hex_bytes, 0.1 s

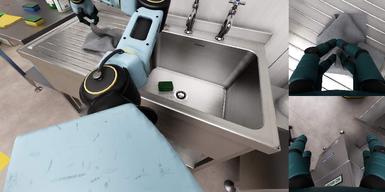R 427 267 -177, 0 100 0, -34 0 94, 112, tips 19 -66 131, 19 66 131, -19 66 131, -19 -66 131. L -255 281 663, -3 84 54, 100 0 5, 0, tips 19 5 131, 19 -6 133, -19 -6 133, -19 11 133. Camera 1300, 0 80 59, 100 0 0

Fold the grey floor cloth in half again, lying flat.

80080080080080080000080080080080080080080080080080080080078A7C9814800800800FEF800800800800800800800800800800800800
